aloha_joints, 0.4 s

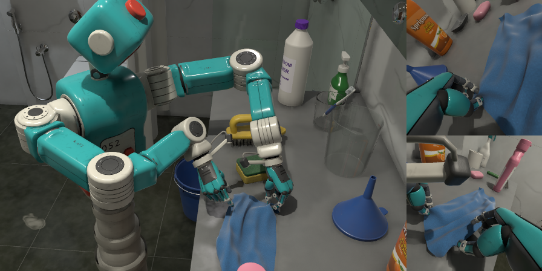R joints 91 -5 -91 100 -140 101 -33, 345 120 43, 29 44 -85, 81 -58 -2, 19, tips 10 11 82, 10 51 83, 4 29 49, -7 27 44, -14 26 39. L joints 117 61 -122 104 78 -45 59, 403 192 16, -7 -25 -96, -99 -9 10, 0, tips 8 -27 80, 12 -37 81, 4 -29 42, -6 -28 37, -14 -28 34. Torso joints 324. Camera 789 -336 654, -62 53 -58, 65 76 1
[2.040, 1.070, -2.133, 1.819, 1.358, -0.779, 1.037, 0.00, 0.008, -0.027, 0.080, 0.012, -0.037, 0.081, 0.004, -0.029, 0.042, -0.006, -0.028, 0.037, -0.014, -0.028, 0.034, 1.590, -0.083, -1.584, 1.748, -2.449, 1.761, -0.579, 0.30, 0.010, 0.011, 0.082, 0.010, 0.051, 0.083, 0.004, 0.029, 0.049, -0.007, 0.027, 0.044, -0.014, 0.026, 0.039, 0.324]

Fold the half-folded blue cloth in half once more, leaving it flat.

[2.040, 1.072, -2.133, 1.819, 1.358, -0.777, 1.036, 0.00, 0.011, -0.034, 0.077, 0.013, -0.029, 0.077, 0.004, -0.030, 0.042, -0.006, -0.028, 0.037, -0.014, -0.028, 0.034, 1.567, -0.144, -1.614, 1.657, -2.482, 1.736, -0.561, 0.30, 0.010, 0.011, 0.082, 0.010, 0.051, 0.083, 0.004, 0.029, 0.049, -0.007, 0.027, 0.043, -0.014, 0.026, 0.039, 0.324]
